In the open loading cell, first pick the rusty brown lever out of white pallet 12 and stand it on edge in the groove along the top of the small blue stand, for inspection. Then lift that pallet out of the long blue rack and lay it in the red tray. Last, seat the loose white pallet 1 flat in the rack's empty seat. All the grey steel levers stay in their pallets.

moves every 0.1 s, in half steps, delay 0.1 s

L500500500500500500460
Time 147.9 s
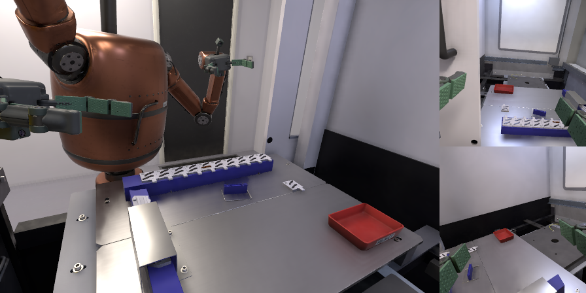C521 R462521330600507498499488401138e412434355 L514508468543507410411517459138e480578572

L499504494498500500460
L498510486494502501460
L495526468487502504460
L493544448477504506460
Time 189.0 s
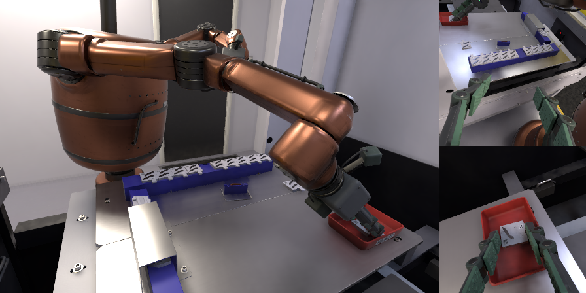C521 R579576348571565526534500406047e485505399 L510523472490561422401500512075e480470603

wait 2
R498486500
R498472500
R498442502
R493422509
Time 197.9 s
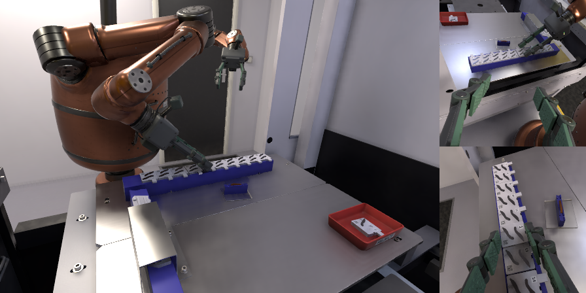C521 R490567394567566534545500411043e481480439 L510523472490561422401500512075e480470603

hold
R498504500
hold
R500504500
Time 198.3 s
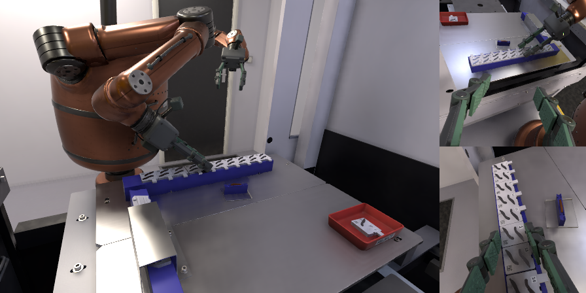C521 R490568395567566534545500411043e481481438 L510523472490561422401500512075e480470603

R500504500
R500504500500500500500
R500500500
hold
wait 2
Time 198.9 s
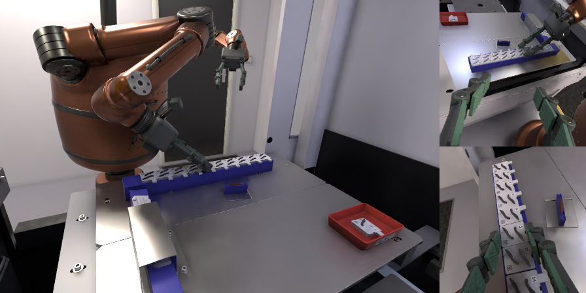C521 R490568395567566534545500411043e481481438 L510523472490561422401500512075e480470603

hold
hold
R500500500500500500514
R500500500500500500506
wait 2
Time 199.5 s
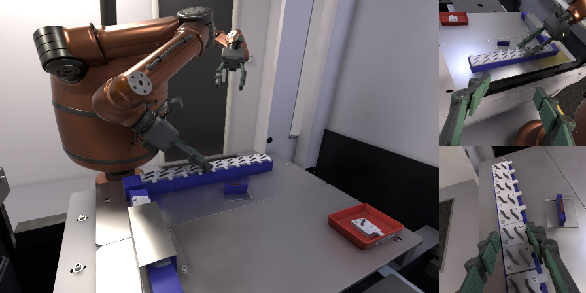C521 R490568395567566534545500411049e481481438 L510523472490561422401500512075e480470603

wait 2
R500492498
R500480498
R500460498
R498442498500500500536e481444509
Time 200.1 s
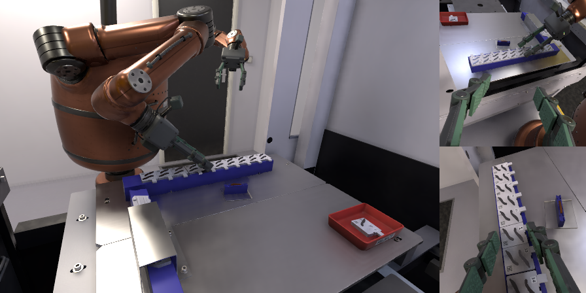C521 R490566394567566534545500411049e481480439 L510523472490561422401500512075e480470603

R496422488e478432502
R493406473e476424492
R493398457
R491398449
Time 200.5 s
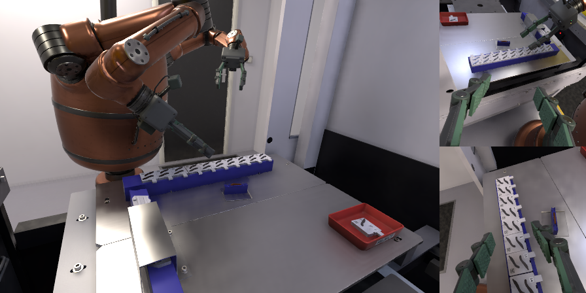C521 R489553392567566534545500411069e478471439 L510522472490561422401500512075e480470603

R492410451e475428470
R491424459e468422465
R493446469e473436474
R494464479e481460481
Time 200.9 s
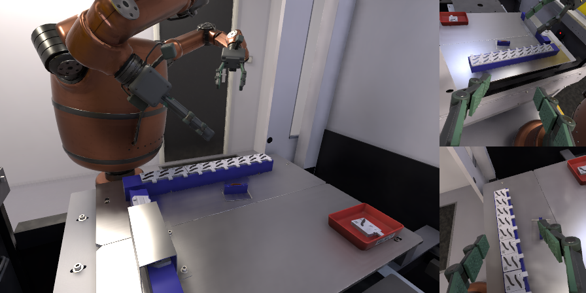C521 R488539384567566534545500411085e474459435 L510523472490561422401500512075e480470603

R498482488
hold
hold
hold
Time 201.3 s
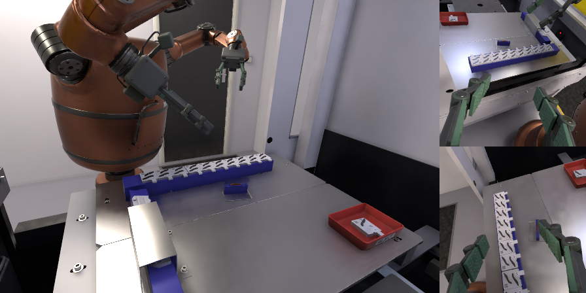C521 R488535382567566534545500411085e471454432 L510523472490561422401500512075e480470603

hold
hold
hold
hold
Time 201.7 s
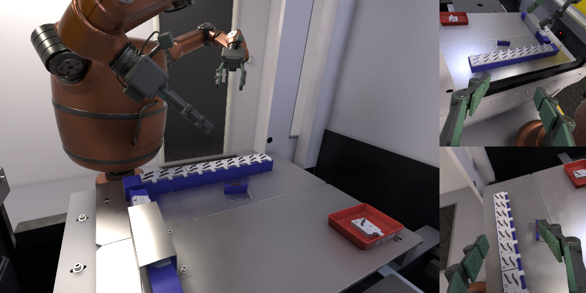C521 R488535382567566534545500411085e471454432 L510523472490561422401500512075e480470603

hold
hold
hold
hold
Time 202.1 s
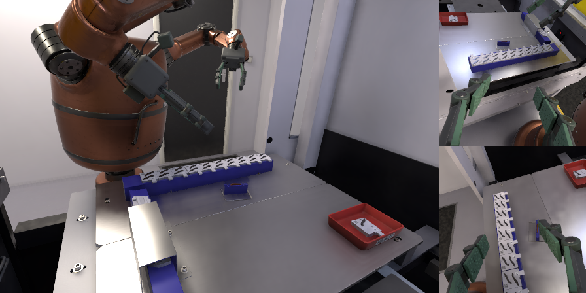C521 R488535382567566534545500411085e471454432 L510523472490561422401500512075e480470603

done
